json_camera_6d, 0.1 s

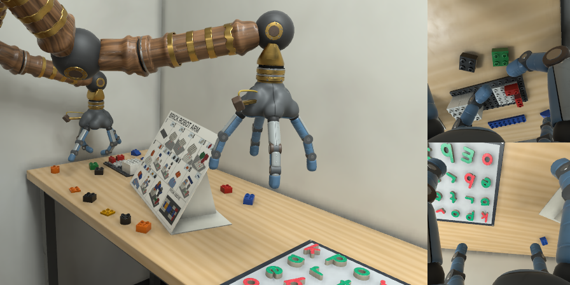R 109 46 932, -5 97 25, -9 -26 96, 195, tips 0 -110 179, 109 0 179, 0 109 179, -109 0 179. L -457 43 1651, -5 97 26, -92 -15 36, 39, tips 0 30 163, 146 0 157, 0 -29 163, -146 0 157. Base. Camera 540, 5 -97 -25
{"right": {"position": [0.109, 0.046, 0.932], "rotation": [-0.995, -0.024, -0.097, -0.088, -0.255, 0.963], "gripper": 0.195, "thumb": [0.000, -0.110, 0.179], "index": [0.109, 0.000, 0.179], "middle": [0.000, 0.109, 0.179], "ring": [-0.109, 0.000, 0.179]}, "left": {"position": [-0.457, 0.043, 1.651], "rotation": [-0.381, 0.217, -0.899, -0.923, -0.145, 0.356], "gripper": 0.039, "thumb": [0.000, 0.030, 0.163], "index": [0.146, 0.000, 0.157], "middle": [0.000, -0.029, 0.163], "ring": [-0.146, 0.000, 0.157]}, "base": [0.000, 0.000, 0.000]}

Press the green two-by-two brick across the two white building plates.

{"right": {"position": [0.110, 0.046, 0.933], "rotation": [-0.995, -0.024, -0.097, -0.088, -0.255, 0.963], "gripper": 0.195, "thumb": [0.000, -0.110, 0.179], "index": [0.109, 0.000, 0.179], "middle": [0.000, 0.109, 0.179], "ring": [-0.109, 0.000, 0.179]}, "left": {"position": [-0.461, 0.052, 1.653], "rotation": [-0.360, 0.219, -0.907, -0.932, -0.133, 0.338], "gripper": 0.039, "thumb": [0.000, 0.029, 0.163], "index": [0.147, 0.000, 0.157], "middle": [0.000, -0.029, 0.163], "ring": [-0.146, 0.000, 0.157]}, "base": [0.000, 0.000, 0.000]}
